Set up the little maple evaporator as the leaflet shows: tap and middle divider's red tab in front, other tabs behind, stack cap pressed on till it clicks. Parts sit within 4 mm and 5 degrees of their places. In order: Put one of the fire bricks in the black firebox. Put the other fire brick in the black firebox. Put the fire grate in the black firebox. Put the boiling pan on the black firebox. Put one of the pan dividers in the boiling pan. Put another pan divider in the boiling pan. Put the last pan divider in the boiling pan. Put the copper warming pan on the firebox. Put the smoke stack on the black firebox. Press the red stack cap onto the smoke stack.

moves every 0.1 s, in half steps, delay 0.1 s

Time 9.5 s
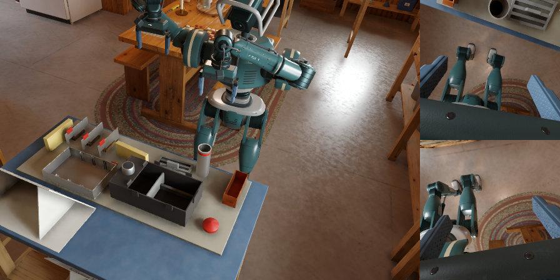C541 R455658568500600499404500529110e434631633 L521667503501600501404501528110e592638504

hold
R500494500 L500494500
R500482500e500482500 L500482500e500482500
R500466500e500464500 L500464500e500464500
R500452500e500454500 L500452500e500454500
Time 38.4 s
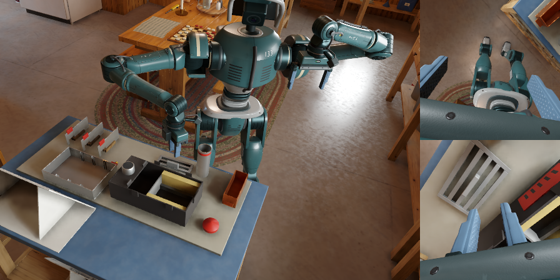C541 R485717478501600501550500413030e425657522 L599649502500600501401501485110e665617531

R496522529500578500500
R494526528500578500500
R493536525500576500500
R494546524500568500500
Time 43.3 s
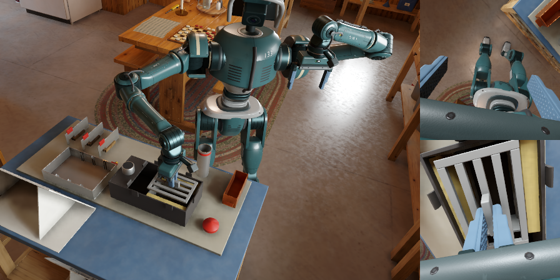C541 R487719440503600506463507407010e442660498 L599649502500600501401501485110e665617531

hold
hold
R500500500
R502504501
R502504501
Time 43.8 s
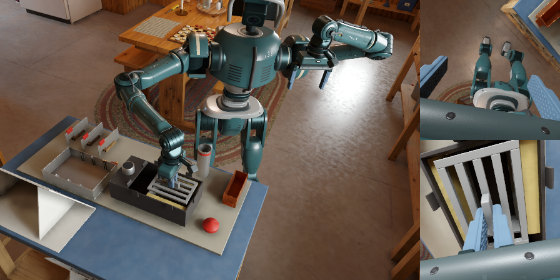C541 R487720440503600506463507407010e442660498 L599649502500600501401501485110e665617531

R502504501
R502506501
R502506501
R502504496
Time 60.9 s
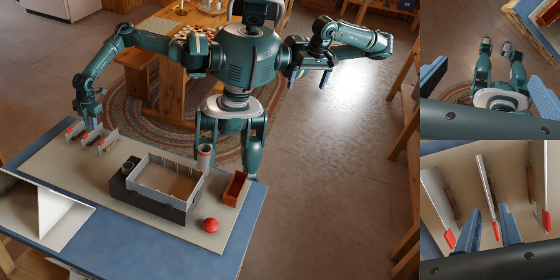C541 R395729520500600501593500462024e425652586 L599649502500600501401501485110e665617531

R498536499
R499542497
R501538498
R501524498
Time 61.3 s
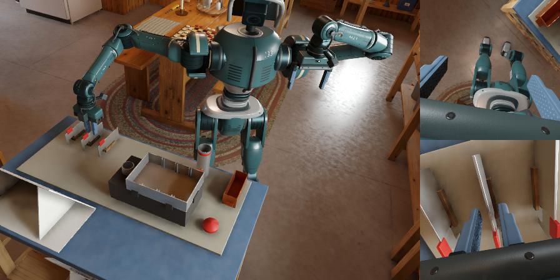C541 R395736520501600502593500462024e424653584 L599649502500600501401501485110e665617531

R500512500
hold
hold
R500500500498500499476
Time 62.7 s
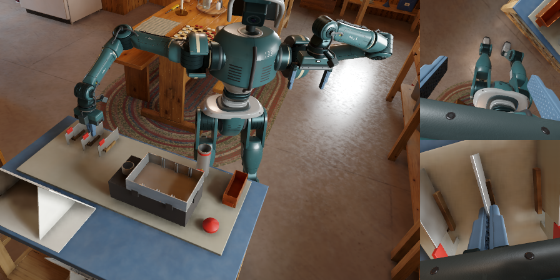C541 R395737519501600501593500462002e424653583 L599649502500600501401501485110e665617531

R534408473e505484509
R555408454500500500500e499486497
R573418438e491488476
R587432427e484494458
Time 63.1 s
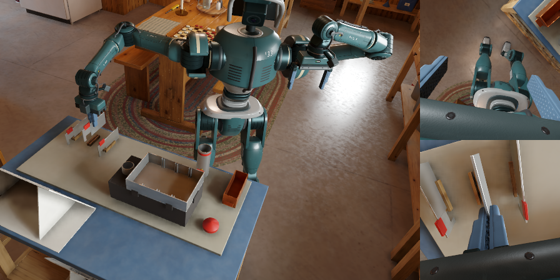C541 R402719514500600500593500462002e425651585 L599649502500600501401501485110e665617531

R594442421500500500500e480502445
R594452419e479504434
R592458420e480506421
R592462420498500499500
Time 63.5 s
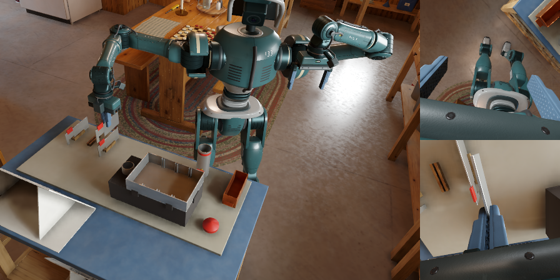C541 R422706497500600500593501462002e421650574 L599649502500600501401501485110e665617531

R598466421
R600468422
R600470422498498499500
R599476419
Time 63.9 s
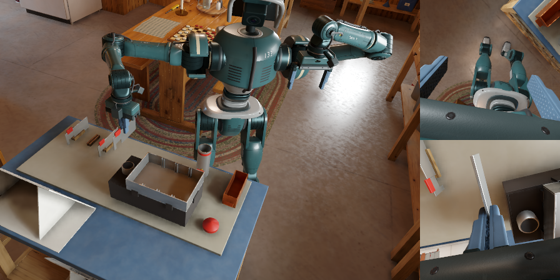C541 R442699480500600500593500462002e418652553 L599649502500600501401501485110e665617531

R600480417
R602484416e537502376
R602484416497500501500e549496379 Le502494501
R601486413e559496382
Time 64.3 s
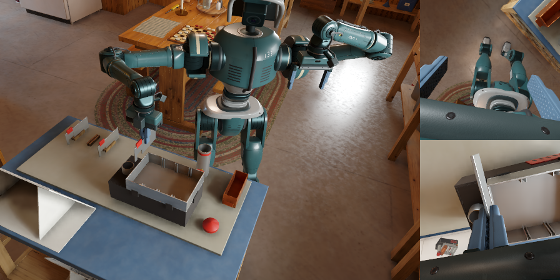C541 R464694463500600499593500463002e423653526 L599649502501600501401501485110e665617531

R599490414e568498390
R595498417e574498401
R590508424e576498417 Le499500502
R565524446497500501500
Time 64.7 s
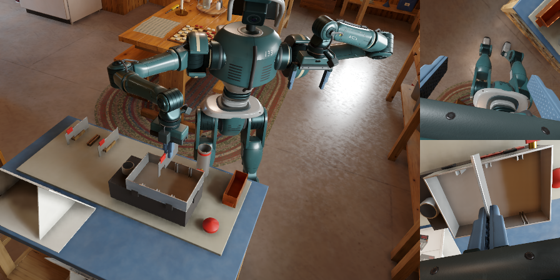C541 R486692445499600499593500463002e438653502 L599649502501600501401501485110e665616531

R539536467
R515532485
R502518495
R498506499
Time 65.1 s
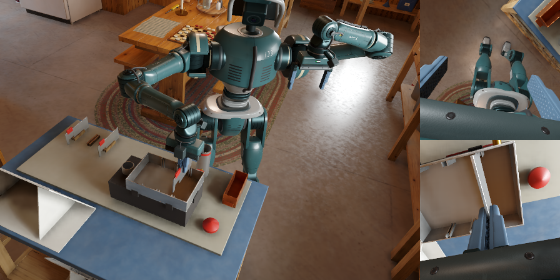C541 R496698436499600498593500463002e447654494 L599649502500600501401501485110e665616531

hold
hold
R498502499
R498506499
R498510499
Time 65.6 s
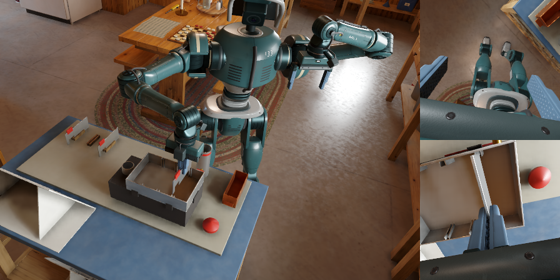C541 R496699436499600498593500463002e447655494 L599649502500600501401501485110e665616531

R498512499
R500510500
R501504503
R502502505
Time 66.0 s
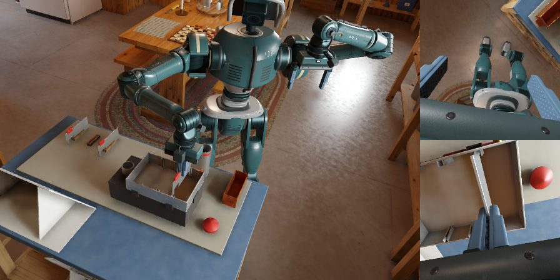C541 R496701436499600498593500463002e447655494 L599649502500600501401501485110e665616531

R501506503501500498500
R500508500
R499510497503500499500
R499510497503500499500
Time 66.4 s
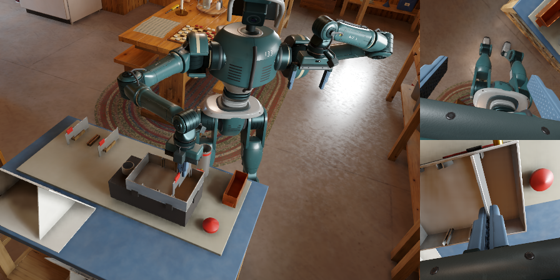C541 R496702436500600498593500463002e446656494 L599649502500600501401501485110e665616531

R499510497504500500500
R501510498503500499500
R500510500
R499510502
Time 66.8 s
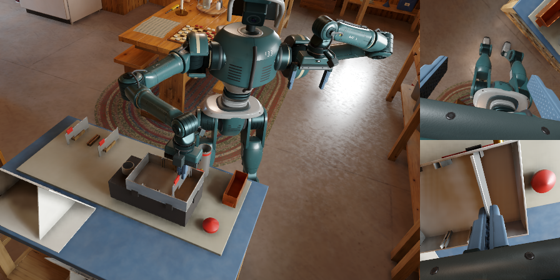C541 R496705436500600501593500463002e447657494 L599649502500600501401501485110e665616531

R499512502
R500512500
R500510500
R500510500
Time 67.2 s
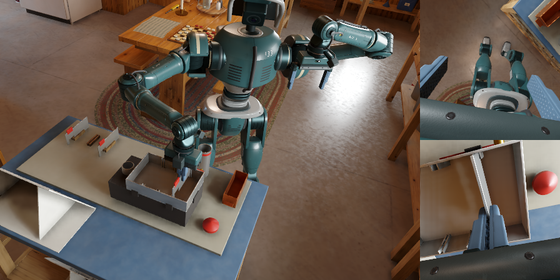C541 R496707436500600501593500463002e447658494 L599649502500600501401501485110e665616531

R500510500
R498510499
R498512499
R500512500
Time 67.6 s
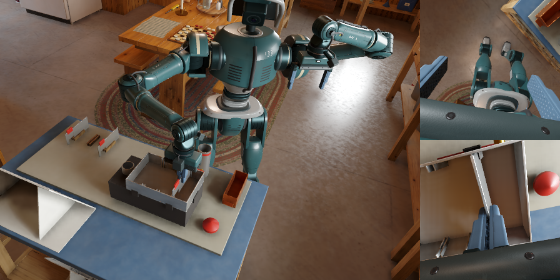C541 R496710436500600500593500463002e447659494 L599649502500600501401501485110e665616531

R500510500
R500510500
R500510500
R499508502
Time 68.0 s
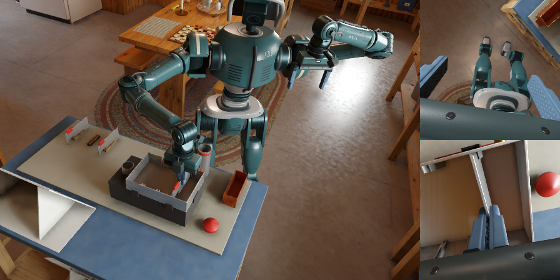C541 R496712436500600500593500463002e447660494 L599649502500600501401501485110e665616531

R499504502
hold
hold
R498504499500500500515
R498504499500500500514
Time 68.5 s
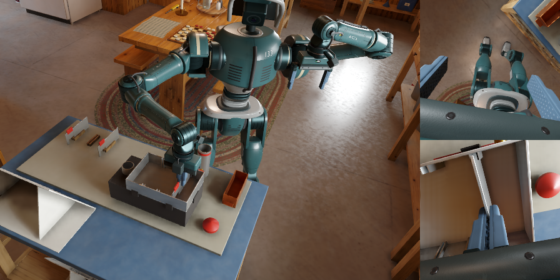C541 R496713436501600501593500463002e447660494 L599649502500600501401501485110e665616531

hold
hold
hold
hold
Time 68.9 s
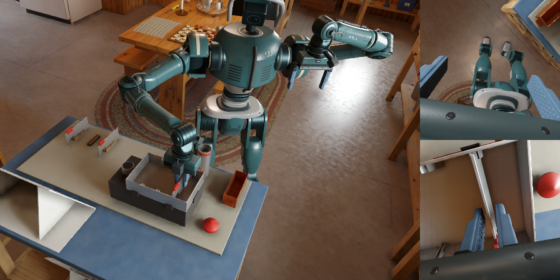C541 R495713436501600501593500463016e447660494 L599649502500600501401501485110e665617531

hold
R500478500
R497456503
R480442520
R456446542
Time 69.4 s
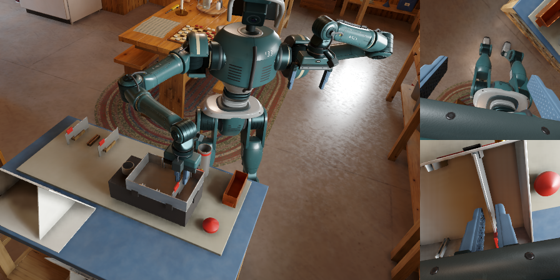C541 R495709436501600501593500463016e446659494 L599649502500600501401501485110e665616531

R428466565
R409488582502500501508
R402504590
R401512592
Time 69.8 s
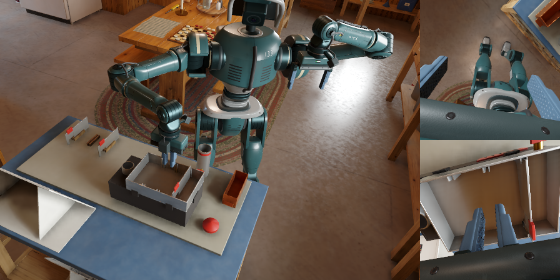C541 R484701446501600500593500463016e434656507 L599649502500600501401500485110e665617531

R402516594
R401520596
R403524593
R404528589e479484626
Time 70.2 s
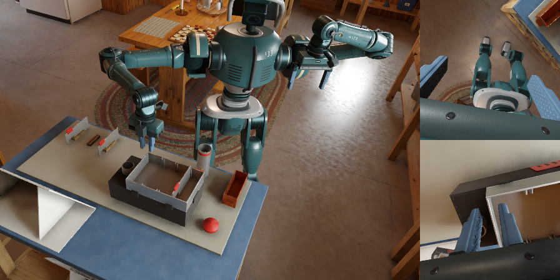C541 R462704466500600501593500463024e421654534 L599649502500600501401500485110e665617531

R406528585e491484620
R405526587e503482617
R406532590e512480612
R408540591e519484602
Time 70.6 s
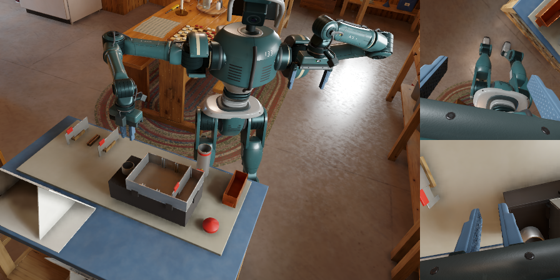C541 R439710488501600501593500463024e418649561 L599649502500600501401500485110e665616531

R412546586e522484588
R418552582e522488569
R437556564
R459552539
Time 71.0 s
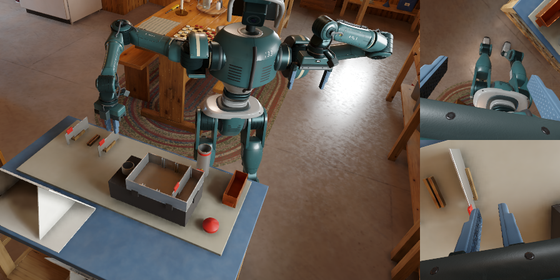C541 R422719505501600501593500463024e423646580 L599649502500600501401501485110e665617531

R479536517
R492518503
hold
hold
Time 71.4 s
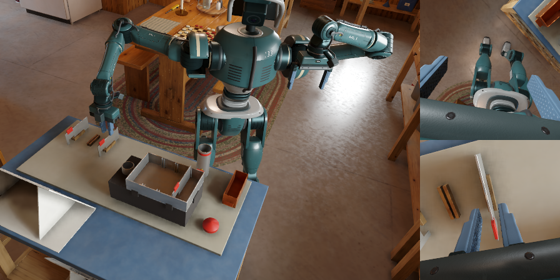C541 R414728512501600501593500463024e424646582 L599649502500600501401501485110e665617531

hold
hold
R502520501
R502540501
R499546502500502500500e495508487
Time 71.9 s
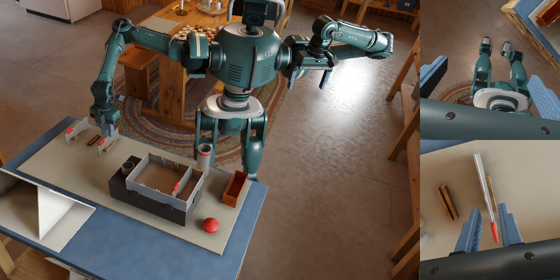C541 R414731512500600501593500463024e423646581 L599649502500600501401501485110e665617531

R499538502e496512489
R500524500
R501512498
hold
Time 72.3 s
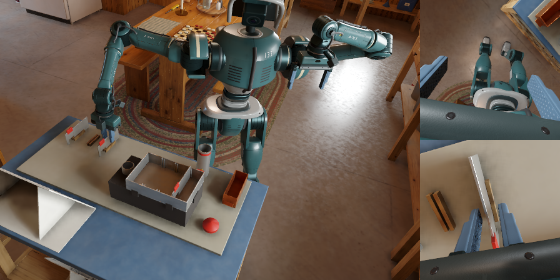C541 R414738512500600501593500462024e422648579 L599649502500600501401500485110e664617531

hold
R500500500500500500476
hold
hold
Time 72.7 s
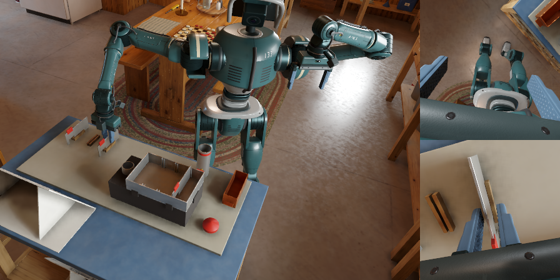C541 R414739512500600501593500462015e422648578 L599649502500600501401501485110e664617531

hold
hold
hold
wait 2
R501478498
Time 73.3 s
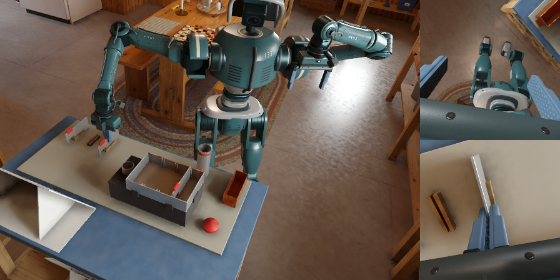C541 R414739512500600501593501462002e422648578 L599649502500600501401501485110e664617531

R504456495
R518434479
R533422460
R551420439500498500500e490506474
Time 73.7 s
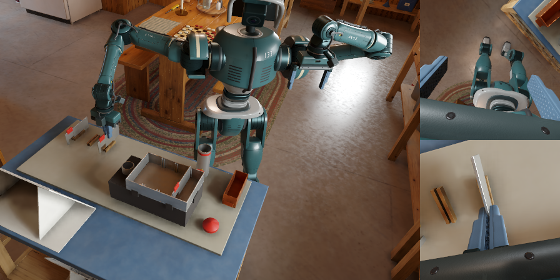C541 R415730510500600501593500462002e423646580 L599649502500600501401501485110e665617531

R564424423e483514453
R573432414497500501500e481514428
R578438412e481516413
R576440411e486516402
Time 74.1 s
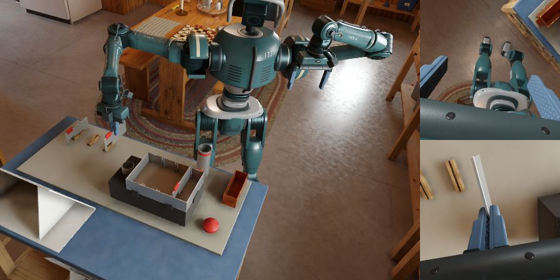C541 R428714495500600500593500463002e420648570 L599649502500600501401501485110e665617531

R573444412e494514395
R576450411e501516387
R579452410497500501500e512514383
R580456406
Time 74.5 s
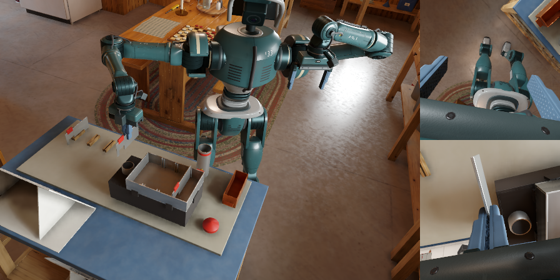C541 R445702476500600500593500463002e418652547 L599649502500600501401501485110e665617531

R579464404
R581474405
R575488415497500501500
R553512438
